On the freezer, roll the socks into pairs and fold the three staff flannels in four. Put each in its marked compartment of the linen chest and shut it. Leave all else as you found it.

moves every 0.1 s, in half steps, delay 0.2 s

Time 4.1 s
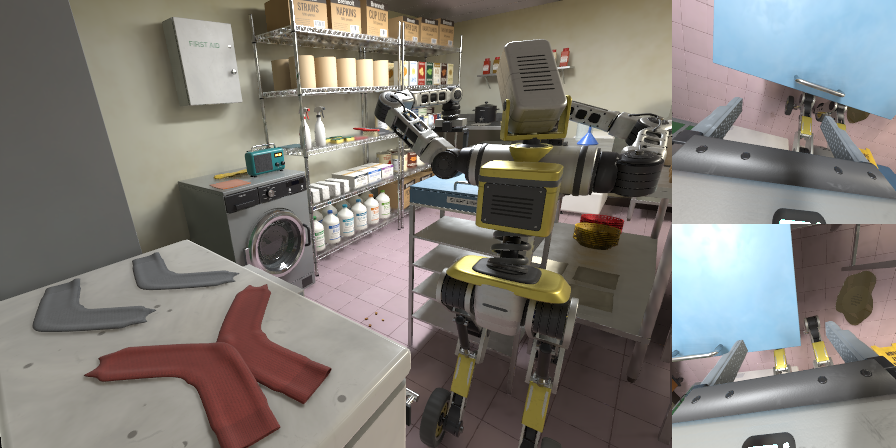C520 R681567552500600500579500439110e724535499 L609554590500600500579500439110e544505559

hold
E491498
E469494
E437488
E404481
E377476
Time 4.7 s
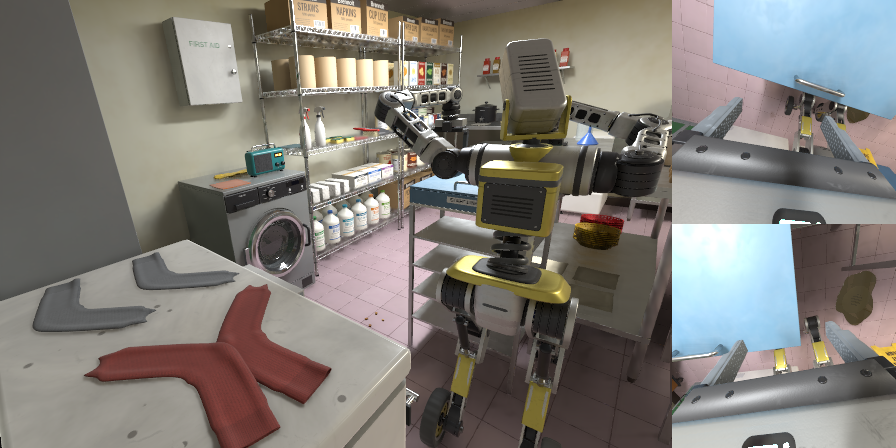C520 R681567552500600500579500439110e724535499 L609554590500600500579500439110e544506559

E361473
E358472
E367474
E389478
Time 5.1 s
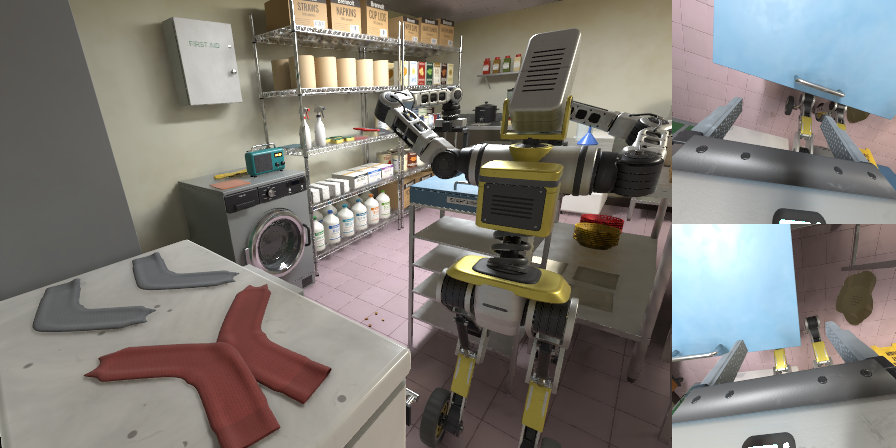C520 R681567552500600500579500439110e724535499 L609554590500600500579500439110e544506559

E421485
hold
hold
hold
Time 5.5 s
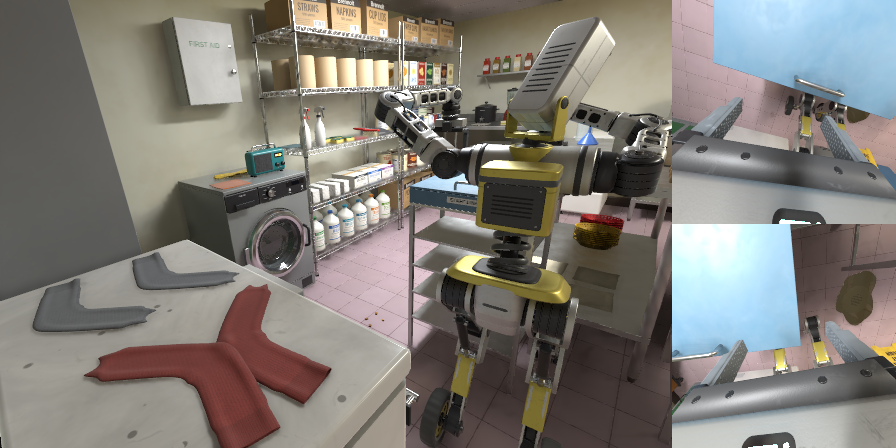C520 R681567552500600500579500439110e724535499 L609554590500600500579500439110e544505559

hold
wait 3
E495500
E474500
E442500
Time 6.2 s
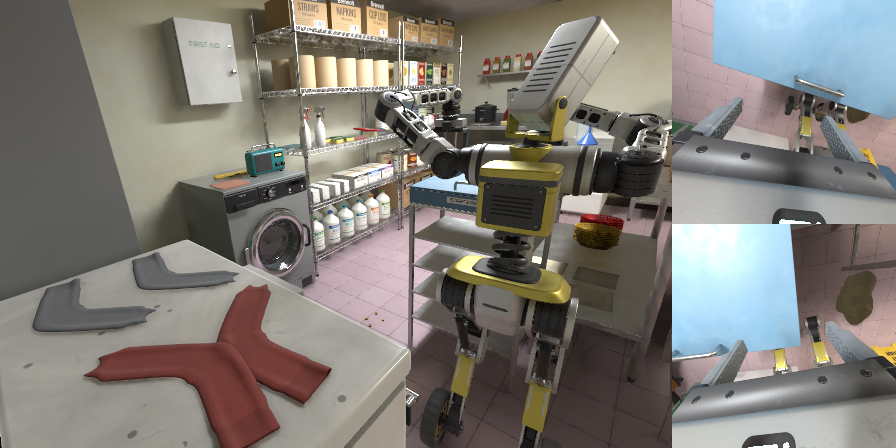C520 R681567552500600500579500439110e724535499 L609554590500600500579500439110e544505559

E408500
E384500
E375500
E385500
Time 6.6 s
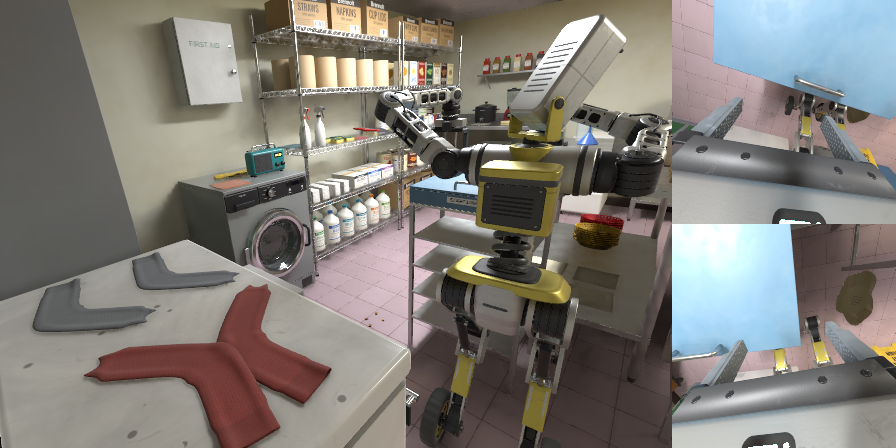C520 R681567552500600500579500439110e724535499 L609554590500600500579500439110e544505559

E410500
E446500
hold
hold
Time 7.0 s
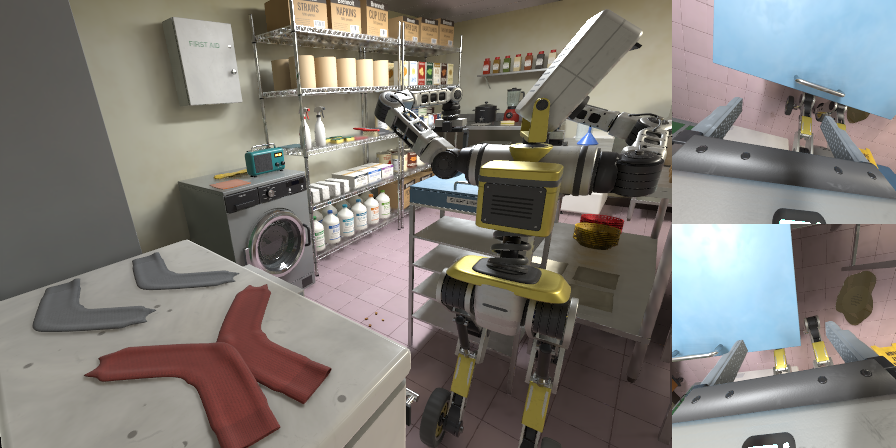C520 R681567552500600500579500439110e724535499 L609554590500600500579500439110e544505559

hold
hold
hold
hold
E502499
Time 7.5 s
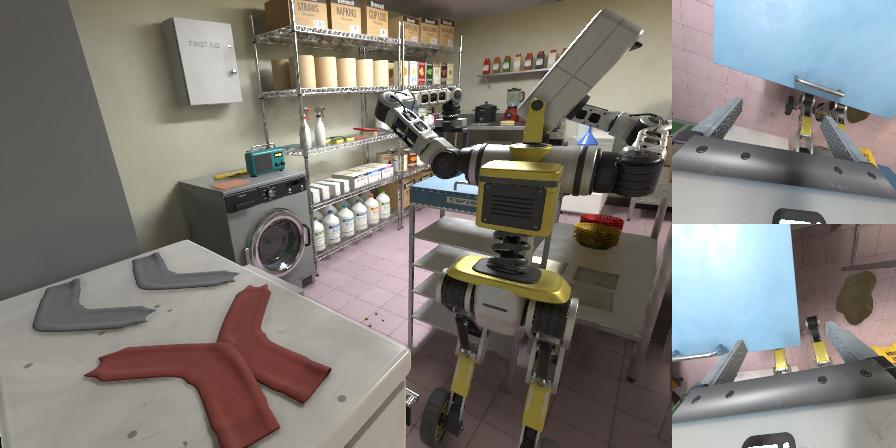C520 R681567552500600500579500439110e724535499 L609554590500600500579500439110e544505559

E515496
E539491
E570485
E601478
E627472
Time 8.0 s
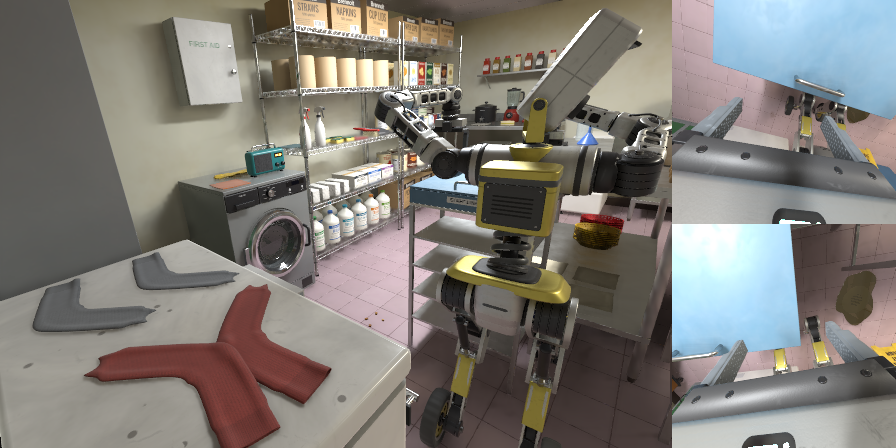C520 R681567552500600500579500439110e724535499 L609554590500600500579500439110e544505559

E646467
E658465
E661464
E655465
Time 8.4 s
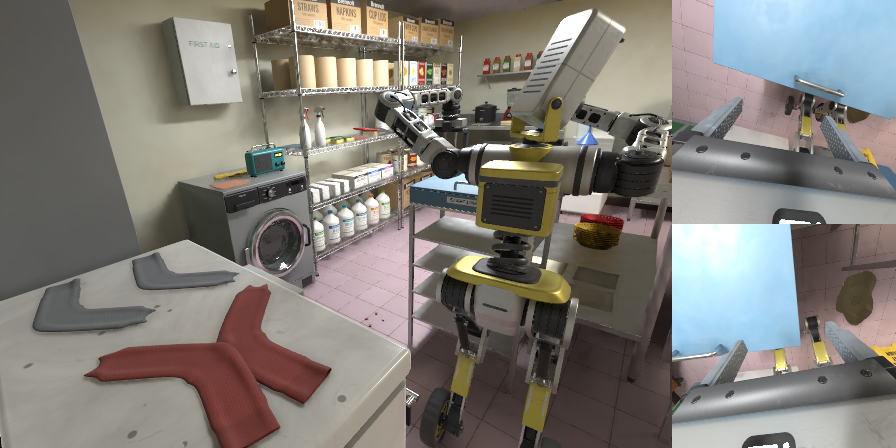C520 R681567552500600500579500439110e724535499 L609554590500600500579500439110e544505559

E642468
E620473
E593480
E560487
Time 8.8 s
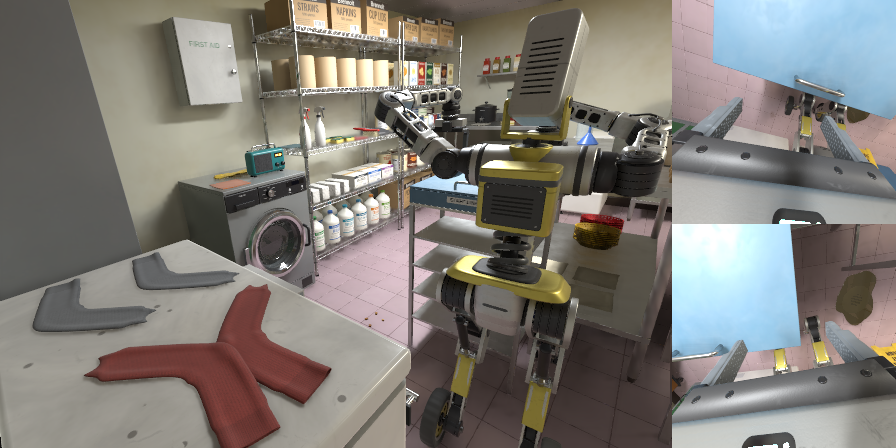C520 R681567552500600500579500439110e724535499 L609554590500600500579500439110e544505559

hold
hold
hold
hold
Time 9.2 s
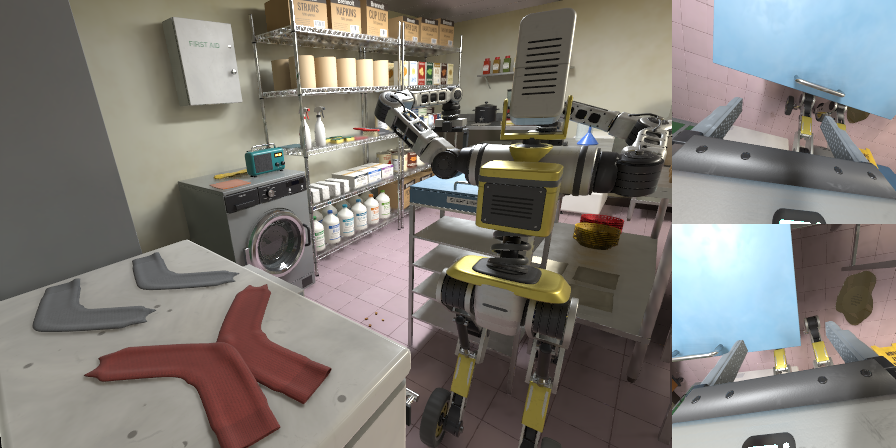C520 R681567552500600500579500439110e724535499 L609554590500600500579500439110e544505559

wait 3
E508502
E530506
E561513
E594520
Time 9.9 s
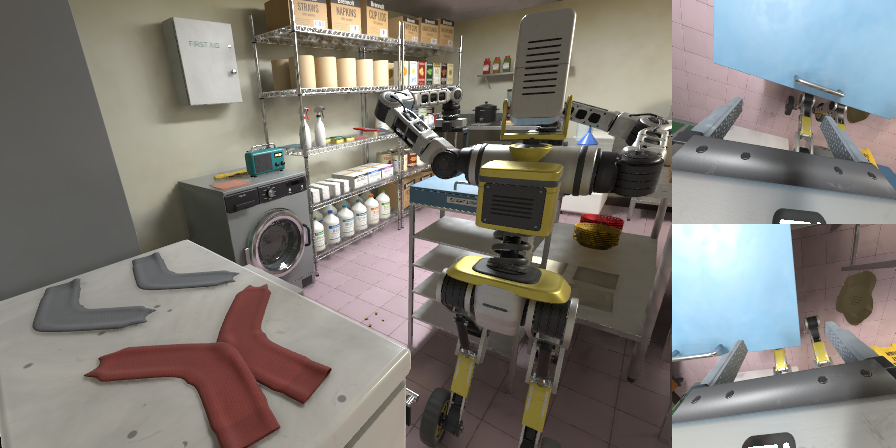C520 R681567552500600500579500439110e724535499 L609554590500600500579500439110e544505559

E622526
E642530
E650532
E646532
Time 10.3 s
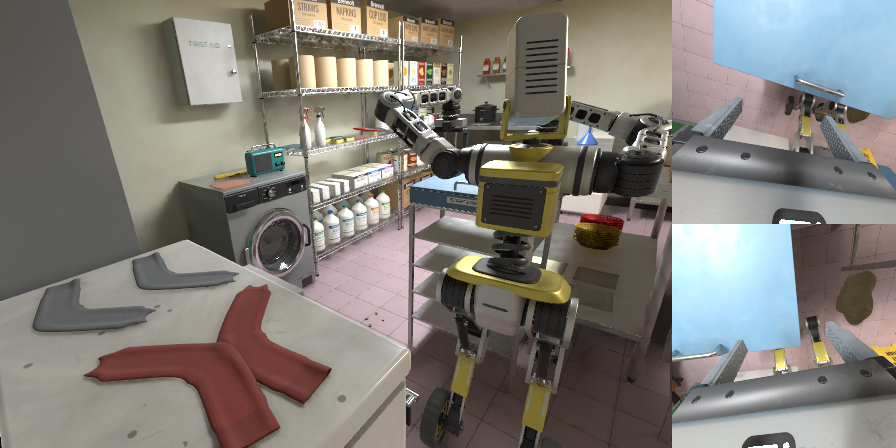C520 R681567552500600500579500439110e724535499 L609554590500600500579500439110e544505559

E630528
E604522
E570515
hold
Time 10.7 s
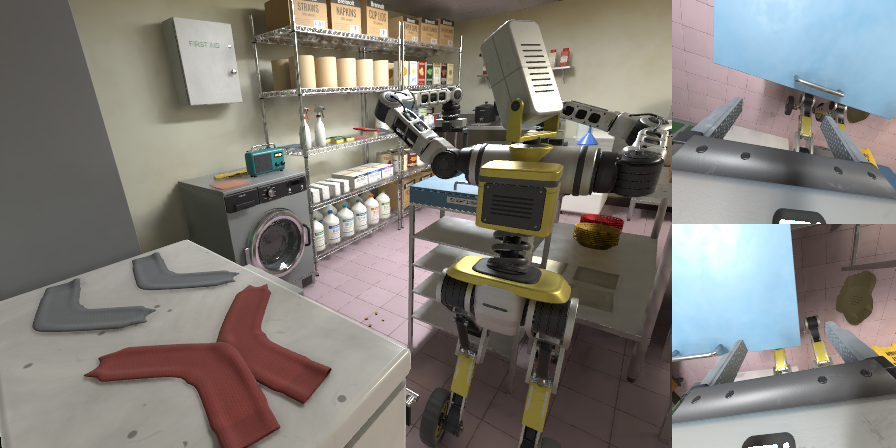C520 R681567552500600500579500439110e724535499 L609554590500600500579500439110e544505559

hold
hold
hold
hold
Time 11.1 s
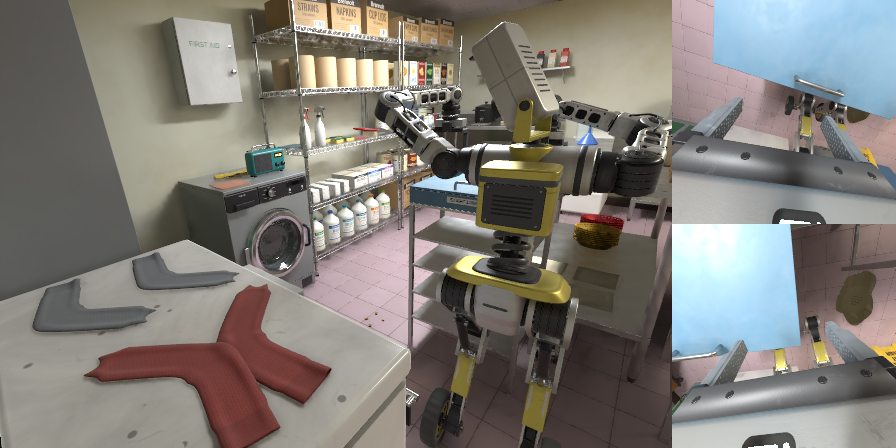C520 R681567552500600500579500439110e724535499 L609554590500600500579500439110e544505559

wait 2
E492502
E470510
E438521
E404532
E379540
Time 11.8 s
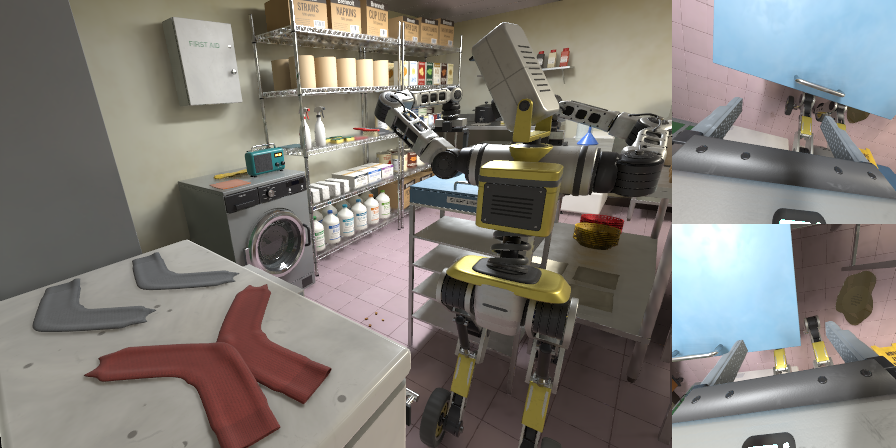C520 R681567552500600500579500439110e724535499 L609554590500600500579500439110e544505559

E367543
E371542
E390536
E422526
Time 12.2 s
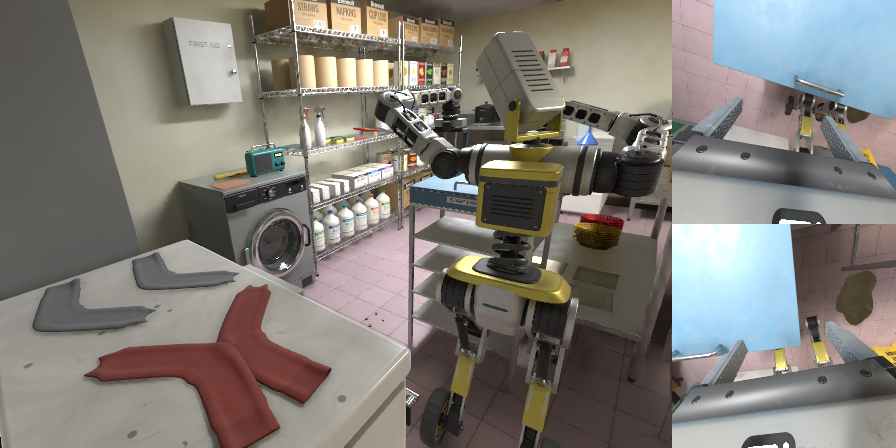C520 R681567552500600500579500439110e724535499 L609554590500600500579500439110e544505559

hold
hold
hold
hold
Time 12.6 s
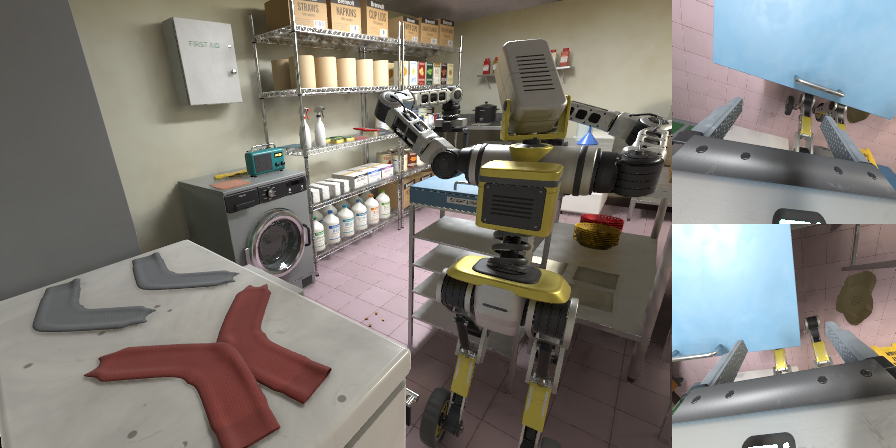C520 R681567552500600500579500439110e724535499 L609554590500600500579500439110e544505559

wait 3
R500498500 L500498500
R500490500e500490500 L500490500e500490500
R500476500e500476500 L500476500e500476500
R500464500e500464500 L500464500e500464500
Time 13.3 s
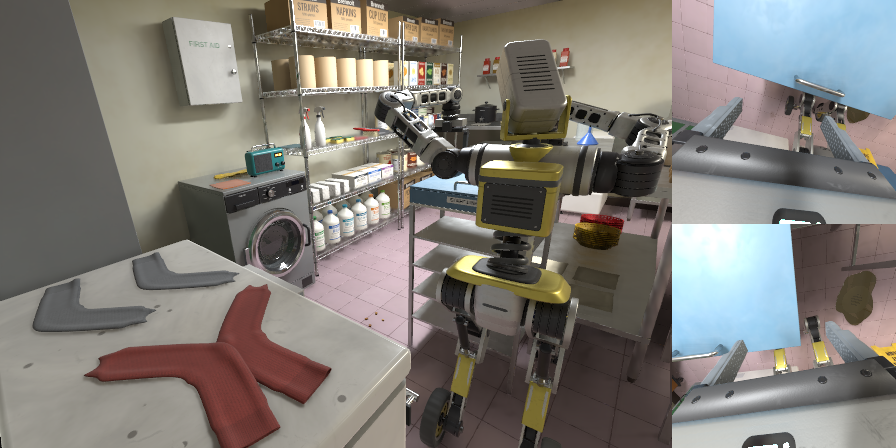C520 R681566552500600500579500439110e724535499 L609554590500600500579500439110e544505559

R500454500e498458500 L500454500e500458500
R500448500e498452500 L500448500e502454498
R500450500e498454500 L500452500e502454498
R500458500e500458500 L500456500e500458500
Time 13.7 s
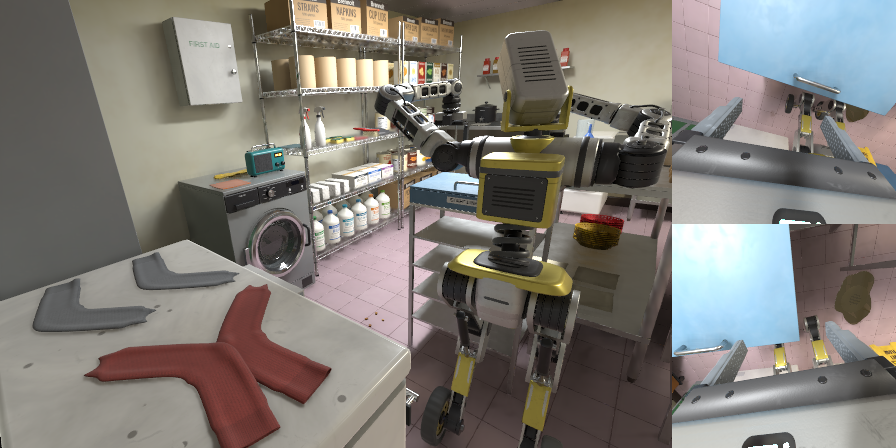C520 R681559552500600500579500439110e724528499 L609546590500600500579500439110e544499558

R500460500e500460500 L500460500e500460500
R500464500e500462500 L500462500e500462500
R500462500e500460500 L500462500e500462500
R500462500e500462500 L500462500e500462502
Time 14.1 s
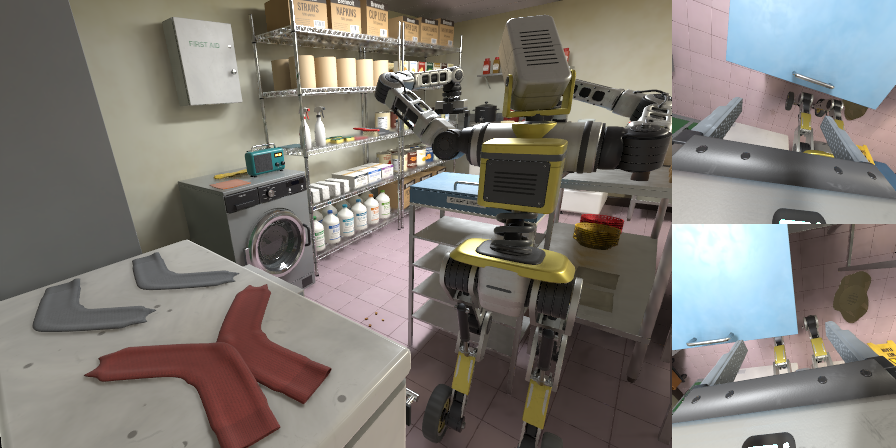C520 R681549552500600500579500439110e723518499 L609536590500600500579500439110e544489558

R500462500e500462500 L500462500e500460500
R500462500e500462500 L500462500e500460500
R500460500e500458500 L500460500e500460500
R500460500e500458500 L500460500e500460500
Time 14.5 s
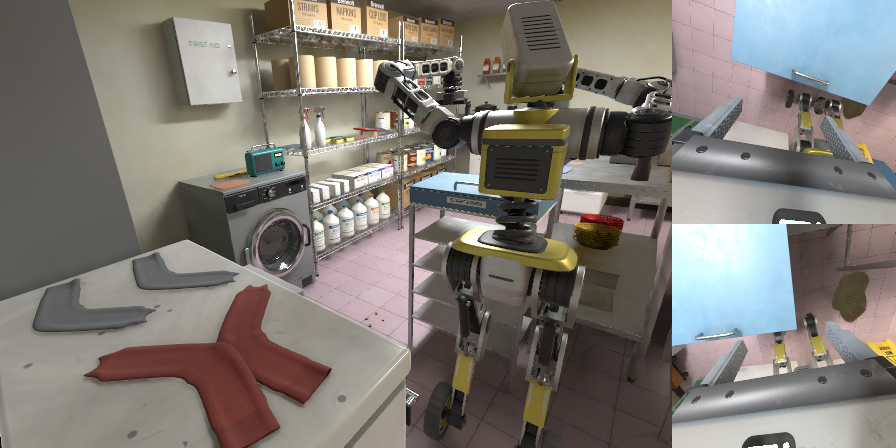C520 R681541552500600500579500439110e723510499 L609528590500600500579500439110e544481558

R500460500e500460500 L500460500e500460500
R500460500e500462500 L500460500e500460500
R500466500e502464500 L500466500e498462502
R498478500e502470500 L500478500e498468502
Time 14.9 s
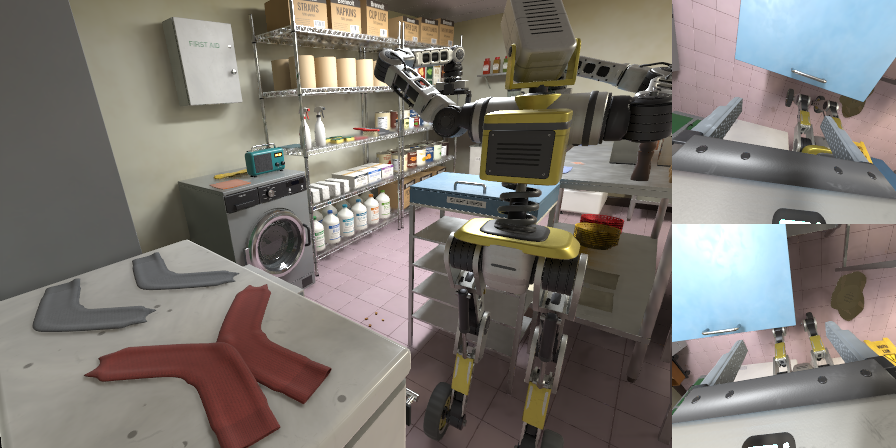C520 R681532552500600500579500439110e723501499 L609519590500600500579500439110e544472558

R500490500 L500490500e498484502
L500498500
hold
hold
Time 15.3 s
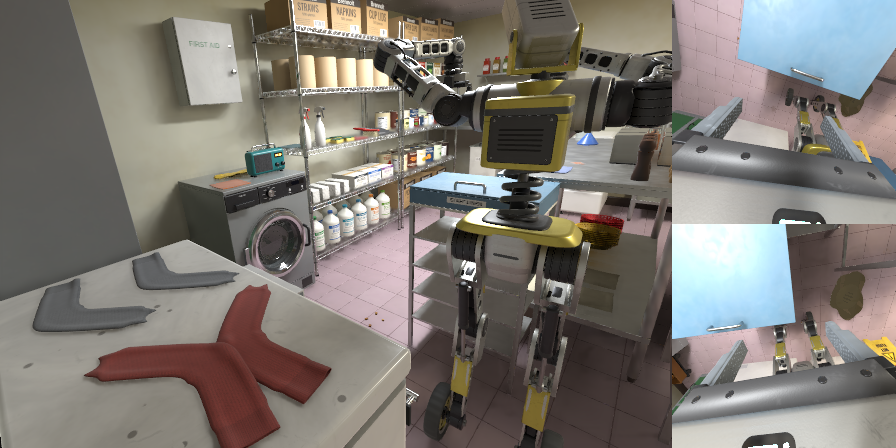C520 R681527552500600500579500439110e724495499 L609514590500600500579500439110e544465559

hold
hold
B500500501
B500500502
B501500504
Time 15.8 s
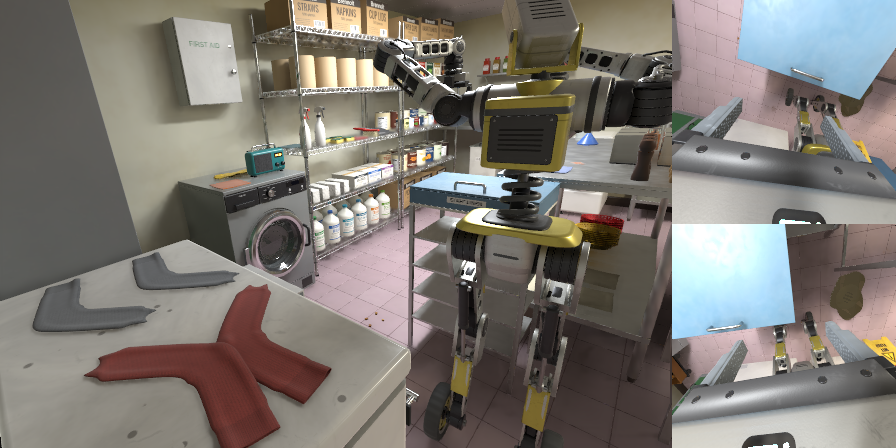C520 R681527552500600500579500439110e724495499 L609514590500600500579500439110e544466559

B501500506
B501500508
B501500510
B502500512
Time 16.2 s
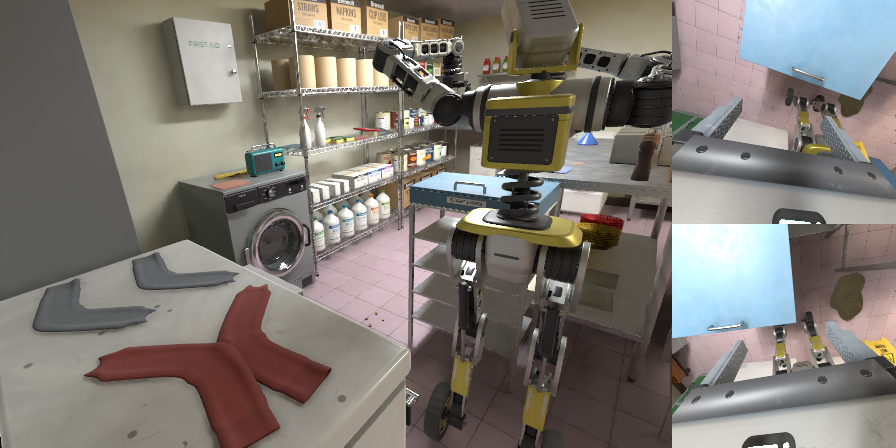C520 R680527553500600500580500440110e724495500 L607514590500600500580500440110e543466558

B502500513
B502500514
B502500515
B502500516
